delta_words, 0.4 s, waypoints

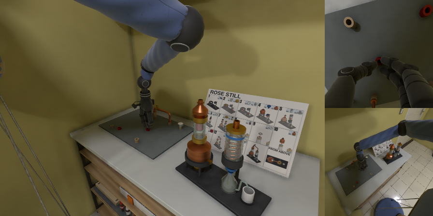R -115 482 914, -2 100 3, -48 -4 88, 5, tips 0 -15 176, 15 14 177, -15 12 178. Base. Camera 535, -2 38 92, 100 5 0

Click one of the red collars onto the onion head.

R right 1 down 5 tipnear 1 ccw 1 close 5t500505501i500495500m500495500 B501499500
